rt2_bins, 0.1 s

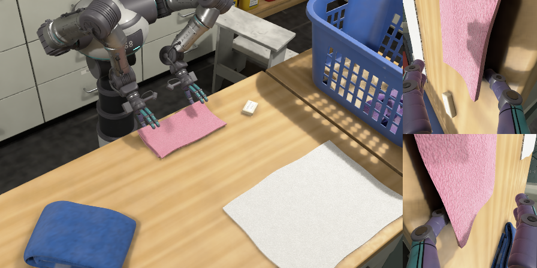R 344 -75 28, 81 0 -59, 59 -1 81, 59, tips 0 -22 100, 8 49 97, -8 49 97. L 336 106 27, 81 0 -59, -59 0 -81, 57, tips 0 20 101, 8 -49 97, -8 -49 97. Camera 1234 -649 1076, -53 46 -71, 61 79 5

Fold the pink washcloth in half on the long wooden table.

0 126 128 129 127 134 128 0 128 127 127 128 128 128 128 128 128 126 128 130 128 134 128 0 128 131 125 128 128 128 128 128 128
